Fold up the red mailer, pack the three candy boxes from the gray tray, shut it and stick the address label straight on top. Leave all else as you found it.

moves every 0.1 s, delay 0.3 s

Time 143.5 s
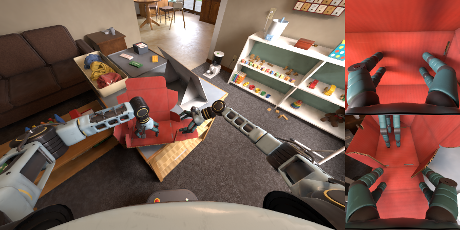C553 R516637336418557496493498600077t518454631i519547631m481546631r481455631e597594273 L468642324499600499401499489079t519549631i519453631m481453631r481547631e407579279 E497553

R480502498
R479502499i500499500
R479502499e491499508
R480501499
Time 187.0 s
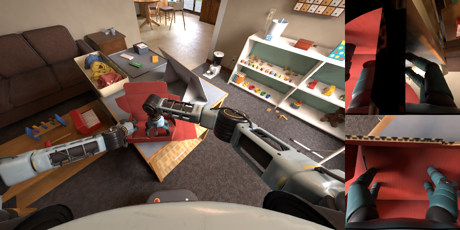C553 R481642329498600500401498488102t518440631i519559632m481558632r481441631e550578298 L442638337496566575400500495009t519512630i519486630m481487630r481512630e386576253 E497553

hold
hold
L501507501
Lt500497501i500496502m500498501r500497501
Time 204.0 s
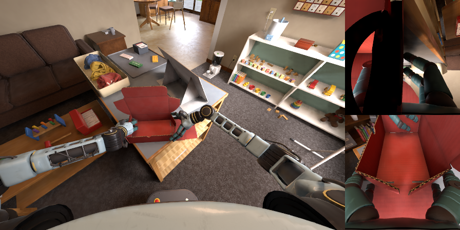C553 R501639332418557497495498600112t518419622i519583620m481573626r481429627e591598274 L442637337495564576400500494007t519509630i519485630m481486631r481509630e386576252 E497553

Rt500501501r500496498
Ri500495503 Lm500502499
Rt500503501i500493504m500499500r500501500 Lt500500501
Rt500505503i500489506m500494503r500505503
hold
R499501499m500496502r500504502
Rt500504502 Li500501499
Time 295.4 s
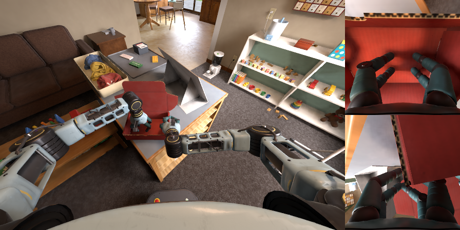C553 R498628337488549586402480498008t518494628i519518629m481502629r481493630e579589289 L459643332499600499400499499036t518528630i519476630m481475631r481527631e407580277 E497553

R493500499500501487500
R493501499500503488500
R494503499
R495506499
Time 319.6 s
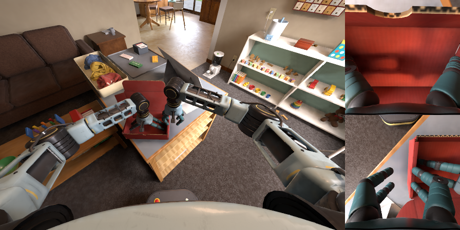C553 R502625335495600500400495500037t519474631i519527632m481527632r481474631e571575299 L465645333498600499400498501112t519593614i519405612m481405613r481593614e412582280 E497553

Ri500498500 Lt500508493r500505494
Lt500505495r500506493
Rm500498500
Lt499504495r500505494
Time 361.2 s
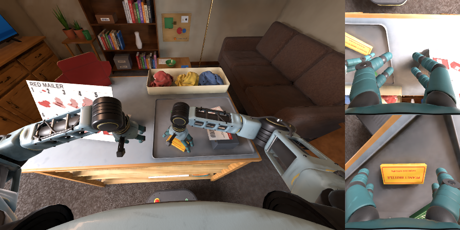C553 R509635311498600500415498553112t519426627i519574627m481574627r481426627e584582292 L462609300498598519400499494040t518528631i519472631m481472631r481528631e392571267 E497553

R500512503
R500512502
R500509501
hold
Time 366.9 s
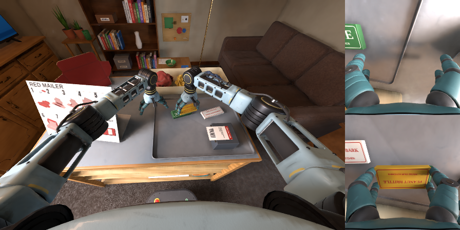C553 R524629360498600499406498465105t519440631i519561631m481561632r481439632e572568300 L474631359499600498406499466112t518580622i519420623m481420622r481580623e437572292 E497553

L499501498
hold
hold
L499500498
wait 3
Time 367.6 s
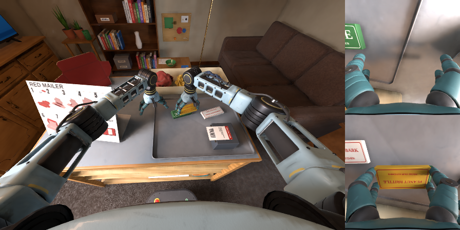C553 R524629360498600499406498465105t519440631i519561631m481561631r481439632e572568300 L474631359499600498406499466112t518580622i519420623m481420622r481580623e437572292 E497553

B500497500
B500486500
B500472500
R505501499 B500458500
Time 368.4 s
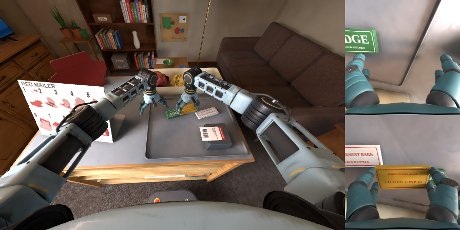C553 R525629360499600499406499465105t519440631i519561631m481561631r481439632e571568300 L475631358500600498406499466112t518580622i519420623m481420622r481580623e435572292 E497553

B500456500
B500468500
R496500498500500499500 B500482500
hold
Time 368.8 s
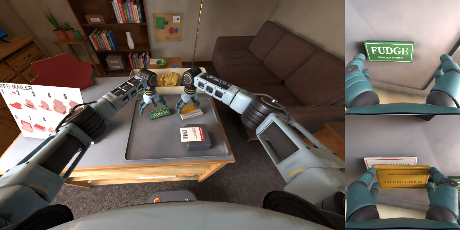C553 R524629360498600499406498465105t519440631i519561631m481561631r481439632e569568300 L473631358499600498406498466112t518580622i519420623m481420622r481580623e433572292 E497553

hold
hold
R502500499
hold
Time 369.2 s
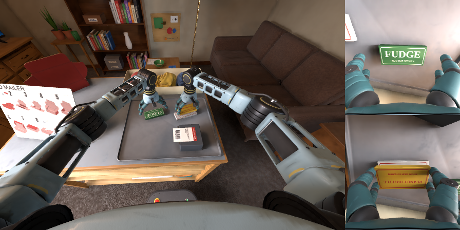C553 R523629360498600499406498465105t519440631i519561631m481561631r481439632e571568300 L473631358499600498406498466112t518580622i519420623m481420622r481580623e435572292 E497553

R502500499
hold
hold
R499503499 L499504499
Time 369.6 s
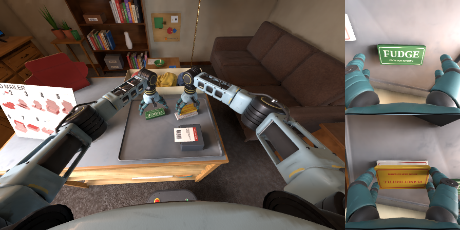C553 R524629360499600499406498465105t519440631i519561631m481561631r481439632e572568300 L474631358499600498406499466112t518580622i519420623m481420622r481580623e436572292 E497553

R500506499r500515503 L499508499
R500510499 L500513499
R500513499 L499517499
R499515500 L499520500
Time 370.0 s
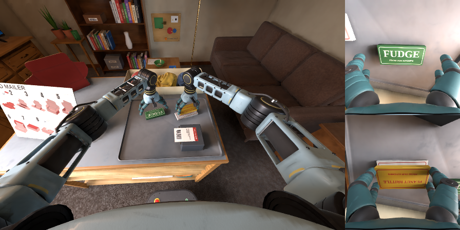C553 R524629360499600499406499465105t519440631i519561631m481561631r481439632e572568300 L474632359499600498406499466112t518580622i519420623m481420622r481580623e437572292 E497553

R499515500 L499521500500501499500
R499513500501499500500 L500518499
R499510499 L500514499
L500509499
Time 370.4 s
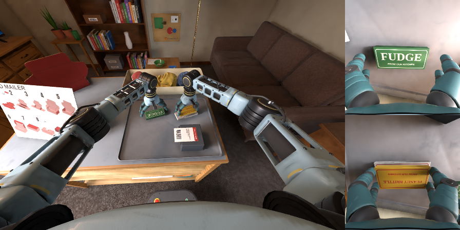C553 R524634360499600499406499465105t519440631i519561631m481561631r481439632e571570300 L474637359499600498406499466112t518580622i519420623m481420622r481580623e438574292 E497553

hold
R500501499
hold
hold
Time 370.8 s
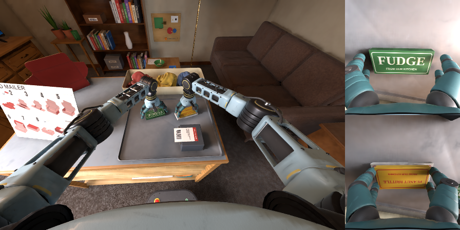C553 R524637360499600500407499464105t519440631i519561631m481561631r481439632e570571299 L474642359500600498406499467112t518580622i519420623m481420622r481580623e440575291 E497553

hold
Rt500508502i500488503m500492502r500507502 L500500497
Rt500501500i500501500m500501500r500501500
Rt500498500i500502500m500502500r500498500 L500500496
R500501499t500496500i500504500m500504500r500496500 L500500496
R500504499t500489497i500509497m500509496r500489496
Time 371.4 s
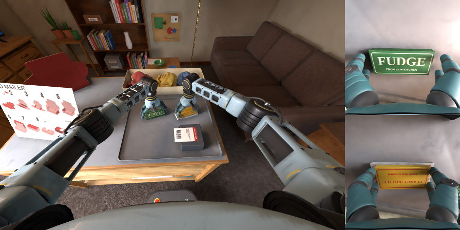C553 R524637361499600500407499464106t519439631i519561631m481561631r481439631e570571299 L474642359500600498406499467112t518580622i519420623m481420622r481580623e440575291 E497553

R500507498t500478489i500521489m500521488r500478488
R500510498t500477487i500523487m500523487r500477487
R500511498r500483489 L500501499
R500512499
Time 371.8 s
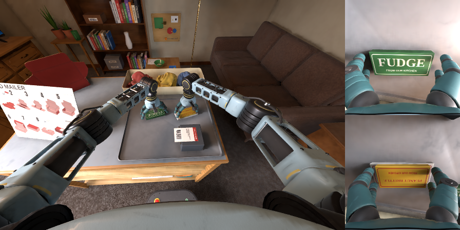C553 R524637361499600500407499464112t519431629i519568629m481568629r481432630e569571299 L474642358500600498406499467112t518580622i519420623m481420622r481580623e439576291 E497553

R500511499m500503497
R500508499500500500500
hold
hold
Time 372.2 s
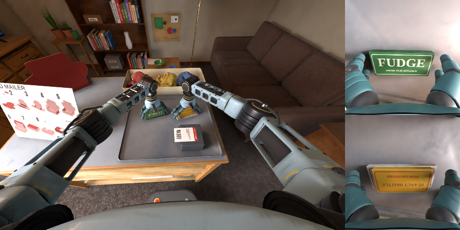C553 R524641361499600500407499464112t519412618i519588618m481588618r481412618e569573299 L474642358500600498406499466112t518580622i519420623m481420622r481580623e440576291 E497553

hold
R500501499t500505502i500496501m500494503r500506503 Lt500495504i500506504m500505504r500495504
hold
Rt500505503i500496502m500494503r500506503 Lt500494504r500494504
R500501499t500505504i500495504m500495504r500505504 Lt500493504i500505503m500506504r500493504
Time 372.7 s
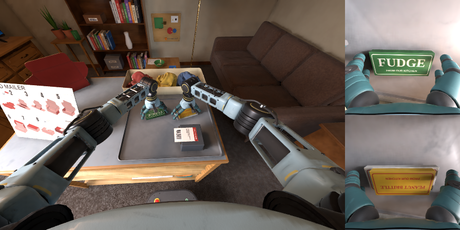C553 R523642361499600500407499464112t519412617i519589617m481588618r481412617e568573299 L474642358500600498406499466112t518580622i519420623m481420622r481580623e440576291 E497553

Rt500506504i500494504m500494504r500506504 Lt500493504i500505503m500507504r500493504
Rt500504503i500495503 Lt500494504i500505503m500507504r500494504
Rt500503501m500494504r500506504 Lt500494503i500505503m500502501r500494503
Ri500494504m500495503r500501500 Lt500497501i500502501m500503501r500497501
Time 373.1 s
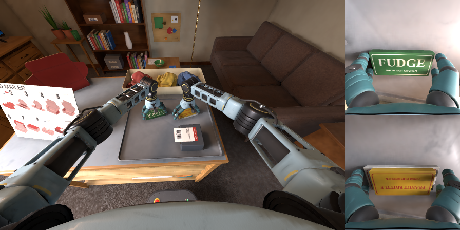C553 R523643361499600500407499464112t519419622i519582621m481580622r481419622e567573299 L474642358500600498406499466112t518572628i519427627m481427627r481572628e440576291 E497553

Rm500501500 Lt500492502i500509503m500512504r500490503
Rt500499500i500495503m500501499 Lt500488504i500518506m500521507r500482505
Rt500504502i500495502m500492504r500509505 Lt500484505i500524507m500526507r500477506
Rt500509505i500488505m500484507r500517508
Rt500514506i500481507m500477508r500523509 Li500522506
Ri500481507m500479508
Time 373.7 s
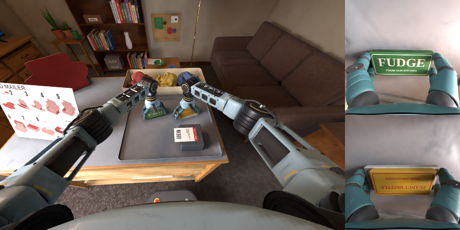C553 R523643361498600499407498464112t519421623i519576625m481577624r481421623e567573299 L474642358500600498406499467112t518568630i519430629m481430629r481568630e440575291 E497553

Lm500524507
hold
R500499498 L500499498
R500495498 L500495498
R500490499 L500490498
R499486499 L499485499
R499484498 L500484498
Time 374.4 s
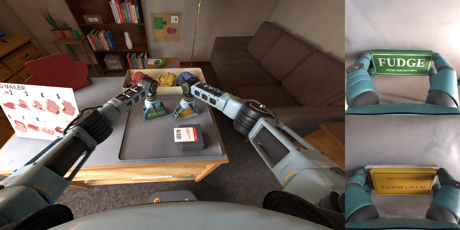C553 R523642361499600500407499464112t519424624i519575625m481575626r481424625e567573299 L474642359500600498406500467112t518568630i519430629m481430629r481568630e440575291 E497553

R500484498 L500484498
R501487498 L500487499
R501492499
L499496499
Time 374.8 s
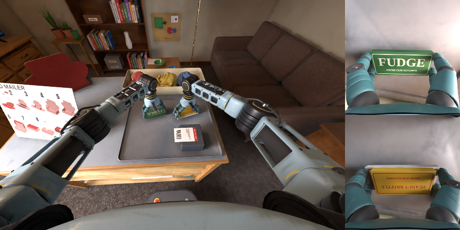C553 R523639361499600500407499464112t519424624i519575625m481575626r481424625e569572299 L474638358500600498406499466112t518568630i519430629m481430629r481568630e438575291 E497553

hold
hold
L500500498
hold
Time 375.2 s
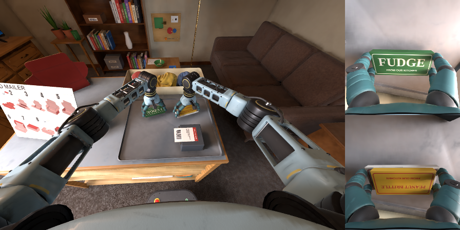C553 R524635361499600500407499464112t519424624i519575625m481575626r481424625e570571299 L474635358500600498406499466112t518568630i519430629m481430629r481568630e437574291 E497553

hold
hold
hold
hold
Rr500522508
hold
hold
hold
hold
hold
hold
hold
hold
hold
Lm500525507r500479506
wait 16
R500492496500501500500i500483506m500480507r500523508 L499493496
R501484494 L498485493500501500500
R502473489500502500500 L497474487500502500500
R502466485500503500500 L497467482500503500500
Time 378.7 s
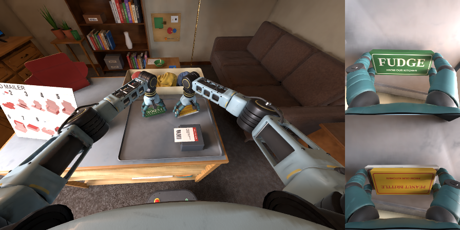C553 R523635360499600500407499464112t519424624i519575625m481575626r481424625e570571299 L474634358500600498406499466112t518568630i519430629m481430629r481568630e437574291 E497553

R503463481500504500500e520486500 L496464478500503500500
R504465479499504500500 L495466476500504500500
R505470477499504500500 L495471473499504500500
R505476476499504500500 L494477472499505500500e478495495
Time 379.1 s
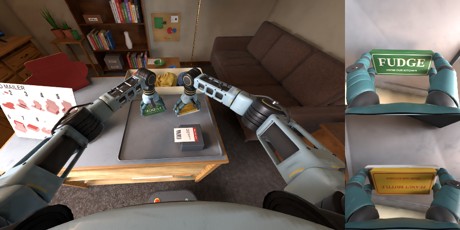C553 R524628358499600500406499466112t519424625i519576625m481575626r481424625e574569299 L473628355500600499405500468112t518568630i519430629m481430629r481568630e432573291 E497553

R505480474499505500500 L494482470499505500500
R506483472499506500500 L493485468499506500500
R506485469499507500500 L493487466499506500500
R506487466499507500500 L493488464499506500500e477496491
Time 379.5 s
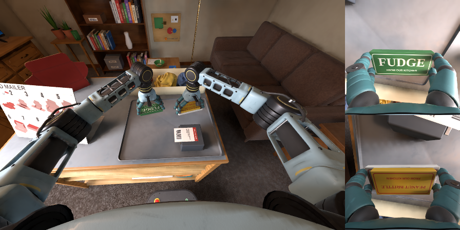C553 R525618351499600500404499471112t519424625i519576625m481575626r481424625e582566298 L472617347500600499404500473112t518568630i519430629m481430629r481568630e423573289 E497553

R506488463499507500500 L492489462499506501500e475491491
R506489461499507500500 L492491460499507501500
R507491459499507500500 L491492458499507500500e473487488
R508492457499507500500 L491493457499506500500
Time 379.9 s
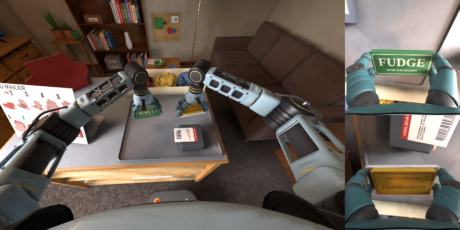C553 R527612342498600500403499477112t519424625i519576625m481575626r481424625e589566296 L470613337500600499402500479112t518568630i519430629m481430629r481568630e415573285 E497553

R508494455499507500500 L490494455499506500500e474489485
R508496454499507500500 L490497454498506500500
R507498459499506500500e517498489 L491498458498506500500
R506499467499505500500 L493499466
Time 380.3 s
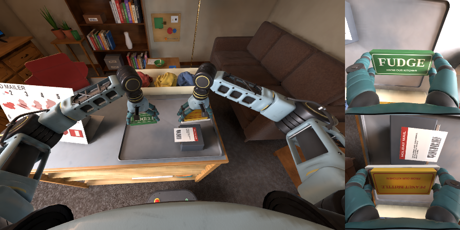C553 R530609329498600500401498485112t519424625i519576625m481575626r481424625e596566292 L467610324499600500401499486112t518568630i519431629m481430629r481568630e405569281 E497553

R504500479 L496500479499503500500
L498501490499501500500
L500501496
hold
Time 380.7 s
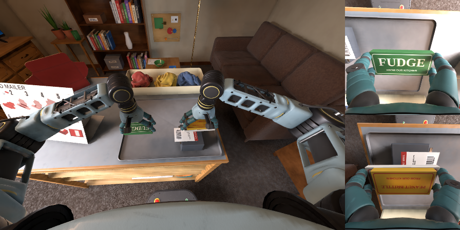C553 R532607316498600501400498492112t519424625i519576625m481575626r481424625e603565288 L464608311499600499400499493112t518568630i519431629m481430629r481568630e398568276 E497553

hold
hold
Ri500482507
hold
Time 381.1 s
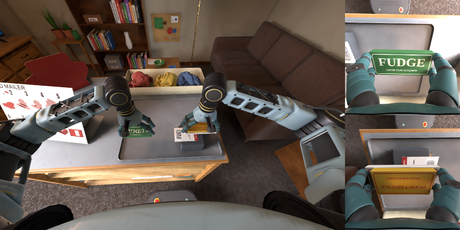C553 R533607314498600500400498494112t519424625i519576625m481575626r481424625e604565287 L464608308499600498400499494112t518568630i519431629m481430629r481568630e397568274 E497553

B497505499
B492513496
L498500498 B485523494
Li500521506m500526507r500480505 B480532492
B474540490
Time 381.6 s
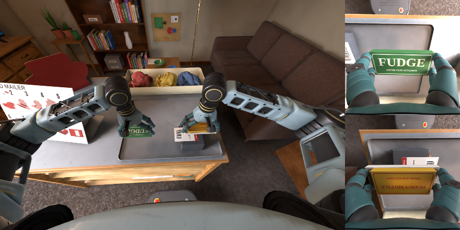C553 R532607313498600500400498494112t519424625i519575625m481575626r481424625e603565287 L463608308499600498400499494112t518568630i519431629m481430629r481568630e397568274 E497553

B470547488
B467552486
B465556485
B463559485
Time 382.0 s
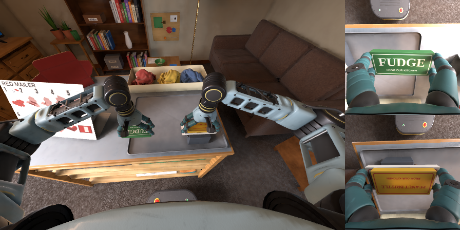C553 R532607313498600500400498494112t519424625i519575625m481575626r481424625e605565289 L463608308499600498400499494112t518568630i519431629m481430629r481568630e398568275 E497553

B463560485
B463558485
B465555485
B467552486
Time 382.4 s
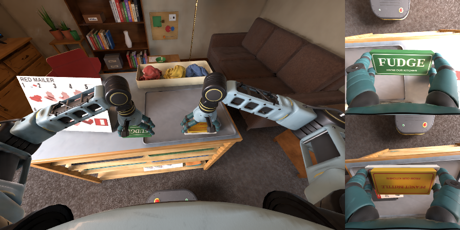C553 R532607314498600500400498494112t519424625i519575625m481575626r481424625e606565290 L463608308499600498400499494112t518568630i519431629m481430629r481568630e399568276 E497553

B471546488
B476539490
B481530492
B486521494
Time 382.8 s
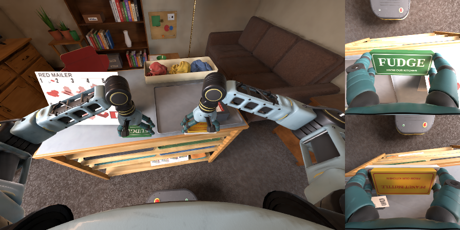C553 R533607314498600500400498494112t519424625i519575625m481575626r481424625e606565290 L464608308499600498400499494112t518568630i519431629m481430629r481568630e399568276 E497553

B492511497
R503501499 B497505499
B499506499
B497513497
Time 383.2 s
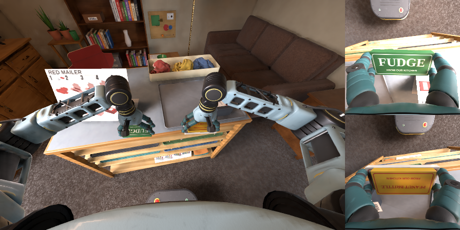C553 R533607314498600500400498494112t519424625i519575625m481575626r481424625e605565288 L464608309499600498400499494112t518568630i519431629m481430629r481568630e399568276 E497553

B495522495
B492529494
B491536493
B489542491
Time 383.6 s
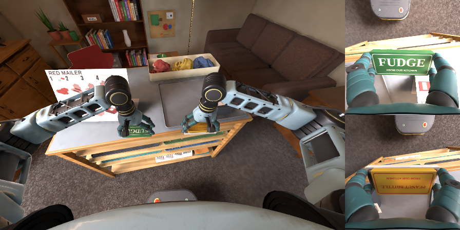C553 R532607313498600499400498494112t519424625i519575625m481575626r481424625e603565287 L463608308499600498400499494112t518568630i519431629m481430629r481568630e396568274 E497553

B488548490
B486553489
B485559488
B484563486
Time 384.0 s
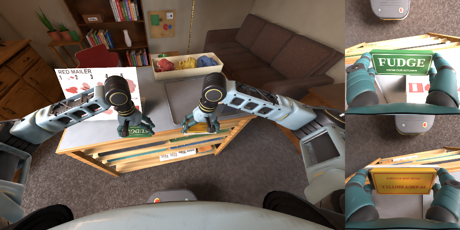C553 R532607314498600500400498494112t519424625i519575625m481575626r481424625e605565289 L463608308499600498400499494112t518568630i519431629m481430629r481568630e399568275 E497553

B484566486
B483569485
B482571485
B482572484
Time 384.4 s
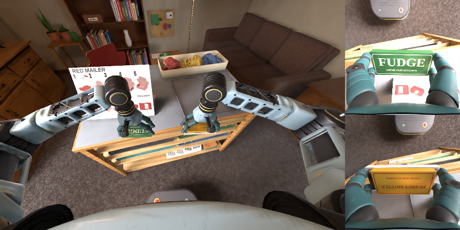C553 R532607314498600500400498494112t519424625i519575625m481575626r481424625e606565289 L463608308499600498400499494112t518568630i519431629m481430629r481568630e400568275 E497553

B482572485
B482571485
B482570485
B483568485
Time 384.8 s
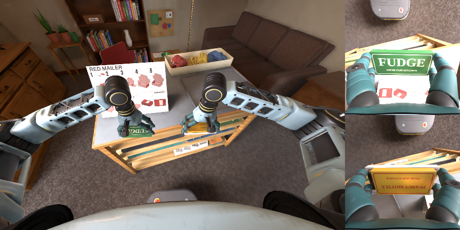C553 R532607314498600500400498494112t519424625i519575625m481575626r481424625e607565289 L464608308499600498400499494112t518568630i519431629m481430629r481568630e400568275 E497553

B484566486
B485562487
B486557488
B487552489
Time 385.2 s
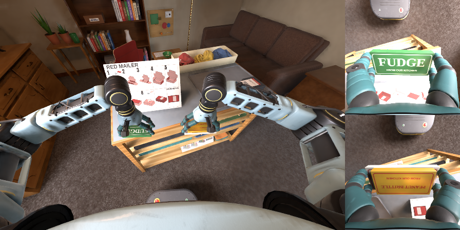C553 R533607314498600500400498494112t519424625i519575625m481575626r481424625e607565289 L464608308499600498400499494112t518568630i519431629m481430629r481568630e400568275 E497553

B488546490
B489540491
Ri500481507m500481507 B491534493
B493527495
